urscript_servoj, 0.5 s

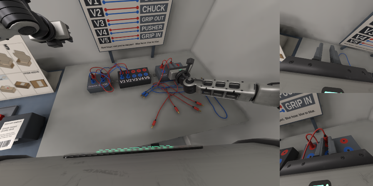R joints 53 55 -92 103 -36 -46 -67, 562 -226 68, 97 13 -22, 14 -99 0, 12. L joints 99 64 -97 114 48 -67 -110, 555 300 240, 75 13 -64, 17 -98 0, 23. Torso joints 423. Base. Head -3 57. Camera 109 -4 462, 54 -3 -84, -6 -100 0
servoj([0.9295, 0.9616, -1.5991, 1.7989, -0.6326, -0.8033, -1.1763]) # right
rq_move(228) # right
servoj([1.7243, 1.1137, -1.6933, 1.9914, 0.8356, -1.1688, -1.9154]) # left
rq_move(202) # left
set_torso([0.423])
set_base([0.000, 0.000, 0.0000])
set_head([-0.0590, 1.0006])

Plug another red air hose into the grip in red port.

servoj([0.9005, 0.9434, -1.5994, 1.7638, -0.6713, -0.7996, -1.1435]) # right
rq_move(255) # right
servoj([1.7237, 1.1107, -1.6935, 1.9877, 0.8363, -1.1686, -1.9162]) # left
set_base([0.000, 0.000, 0.0003])
set_head([-0.0573, 0.9984])
